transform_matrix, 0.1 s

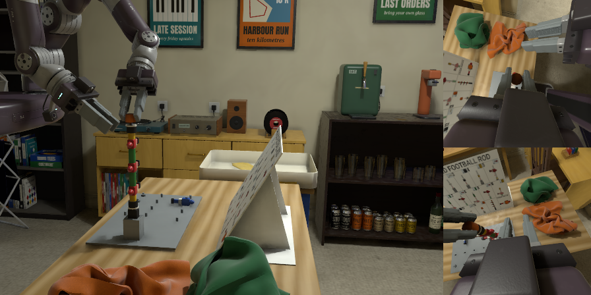R 431 -224 316, 79 -8 -61, -10 -100 0, 26. L 449 -129 329, 1 -65 -76, -100 -1 0, 25. Base. Camera 797 -1168 466, -12 97 -20, 99 12 2
right matrix: 0.607 -0.096 0.789 0.431 -0.058 -0.995 -0.077 -0.224 0.792 0.001 -0.610 0.316; gripper: 0.026
left matrix: 0.005 -1.000 0.006 0.449 -0.761 -0.008 -0.648 -0.129 0.648 -0.001 -0.761 0.329; gripper: 0.025
base: 0.000 0.000 0.000

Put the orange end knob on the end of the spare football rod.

right matrix: 0.607 -0.096 0.789 0.431 -0.057 -0.995 -0.077 -0.224 0.792 0.002 -0.610 0.316
left matrix: 0.005 -1.000 0.007 0.449 -0.761 -0.008 -0.649 -0.129 0.649 -0.002 -0.761 0.326; gripper: 0.015
